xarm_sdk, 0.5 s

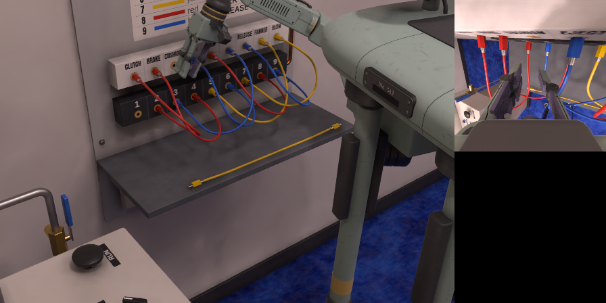R 702 275 1046, 3 45 -89, 31 -86 -42, 31. Base. Camera -605 657 1637, 80 -30 -53, -35 -94 -1
arm.set_servo_cartesian([701.7, 275.1, 1045.5, -154.9, -9.5, 15.4])
arm.set_gripper_position(216)
base.move(0.0, 0.0, 0.0)

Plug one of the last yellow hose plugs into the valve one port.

arm.set_servo_cartesian([624.9, 235.9, 1071.9, -162.6, -8.2, 24.5])
base.move(0.1, 0.1, 0.0)
